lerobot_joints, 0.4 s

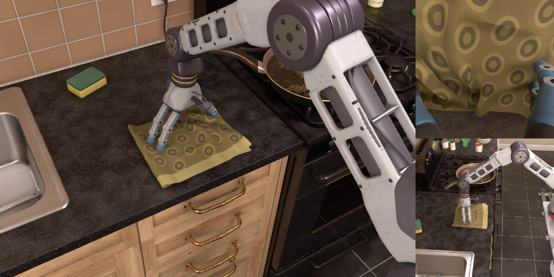R joints -7 45 81 8 55 -101, 929 112 14, -2 11 -99, -24 96 11, 126, tips 18 -101 127, 18 80 144, -18 79 145, -18 -105 127. Torso joints 403. Base. Camera 196 469 772, 62 -37 -69, -50 -87 2
{"j1.pos": -7.5, "j2.pos": 45.1, "j3.pos": 80.9, "j4.pos": 7.8, "j5.pos": 54.8, "j6.pos": -101.2, "grip.pos": 100, "thumb_x.pos": 18.5, "thumb_y.pos": -101.1, "thumb_z.pos": 126.9, "index_x.pos": 18.4, "index_y.pos": 79.6, "index_z.pos": 144.1, "middle_x.pos": -18.4, "middle_y.pos": 79.4, "middle_z.pos": 144.7, "ring_x.pos": -18.4, "ring_y.pos": -105.0, "ring_z.pos": 126.7, "t1.pos": 402.6, "forward.pos": 0.0, "left.pos": 0.0, "turn_left.pos": 0.0}

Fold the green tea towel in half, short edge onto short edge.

{"j1.pos": -7.3, "j2.pos": 44.7, "j3.pos": 80.6, "j4.pos": 8.3, "j5.pos": 55.8, "j6.pos": -101.6, "grip.pos": 100, "thumb_x.pos": 18.5, "thumb_y.pos": -101.4, "thumb_z.pos": 126.7, "index_x.pos": 18.4, "index_y.pos": 84.4, "index_z.pos": 141.6, "middle_x.pos": -18.4, "middle_y.pos": 84.3, "middle_z.pos": 142.1, "ring_x.pos": -18.4, "ring_y.pos": -102.0, "ring_z.pos": 128.9, "t1.pos": 402.5, "forward.pos": 0.0, "left.pos": -0.2, "turn_left.pos": 0.0}
